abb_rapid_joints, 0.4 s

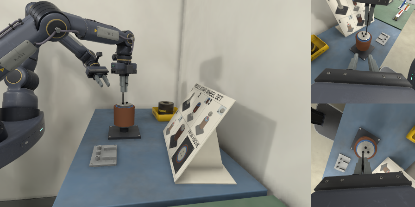R joints -26 56 17 52 -30 87 99, 543 60 222, 0 0 -100, 83 56 0, 4. L joints -8 8 -33 115 51 52 65, 446 222 223, 45 -65 -61, -82 -57 0, 30. Torso joints 512. Base. Camera 520 -819 363, 19 96 -23, 98 -19 4
T_ROB_R: MoveAbsJ [-26.0,55.9,17.3,52.0,-30.2,87.2,98.8], vmax, fine, tool0;
T_ROB_R: g_MoveTo 4.5;
T_ROB_L: MoveAbsJ [-8.4,8.3,-33.1,115.5,50.6,52.3,65.1], vmax, fine, tool0;
T_ROB_L: g_MoveTo 30.0;
Set_torso [511.6];
Set_base [0.0,0.0,0.0];

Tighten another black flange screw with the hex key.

T_ROB_R: MoveAbsJ [-22.6,58.4,27.0,50.1,-37.6,90.1,49.0], vmax, fine, tool0;
T_ROB_R: g_MoveTo 0.5;
T_ROB_L: MoveAbsJ [-8.4,8.2,-33.1,115.5,50.5,52.3,65.1], vmax, fine, tool0;
